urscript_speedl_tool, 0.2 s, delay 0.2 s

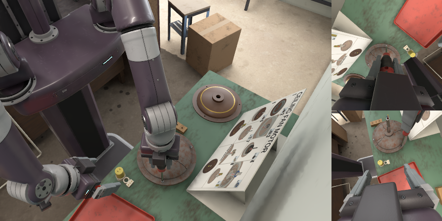R -174 659 274, 39 82 42, 73 0 -68, 94. L -14 659 311, 0 100 0, -100 0 9, 33. Base. Camera 865, 0 80 60, 100 0 0

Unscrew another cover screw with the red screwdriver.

speedl(in_tool([0.000, 0.000, 0.000, 0.00, 0.00, 0.00]), a=5) # right
rq_move(0) # right
speedl(in_tool([-0.009, 0.007, -0.002, -0.01, 0.04, 1.44]), a=5) # left
rq_move(192) # left
set_base([0.000, 0.000, 0.00])
